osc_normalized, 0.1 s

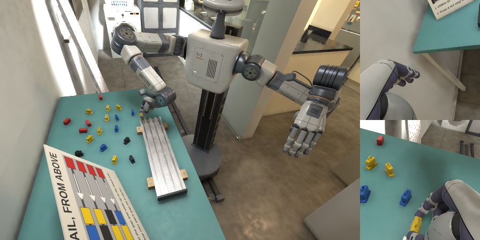R 439 -190 47, 36 -31 -88, -65 -76 0, 11, tips 15 28 124, 16 63 126, 7 45 63, -10 43 56, -22 42 51. L 406 463 241, 0 0 -100, -100 0 0, 96, tips 15 12 123, 21 -106 124, 4 -106 125, -13 -107 122, -28 -104 102. Base. Camera 973 347 663, -66 -37 -66, -54 84 7

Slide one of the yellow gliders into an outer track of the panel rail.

[0.026, 0.034, -0.011, 0.000, 0.000, 0.000, 1.00, 0.000, 0.000, 0.000, 0.000, 0.000, 0.000, 0.000, 0.000, 0.000, 0.000, 0.000, 0.000, 0.000, 0.000, 0.000, 0.000, 0.000, 0.000, 0.000, 0.000, 0.000, -1.00, 0.000, 0.000, 0.000, 0.000, 0.000, 0.000, 0.000, 0.000, 0.000, 0.000, 0.000, 0.000, 0.000, 0.000, 0.000, 0.000, 0.000, 0.000]
